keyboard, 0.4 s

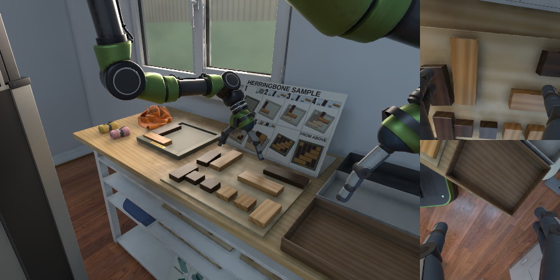R 296 261 344, 0 100 0, 100 0 -6, 126, tips 0 -75 146, 12 74 147, -12 74 147. L 105 417 817, -1 100 1, 75 1 -66, 126, tips 0 86 139, 12 -84 140, -12 -85 140. Base. Camera 1269, 0 42 91, 100 1 0

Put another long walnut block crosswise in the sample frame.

L> d72 s44
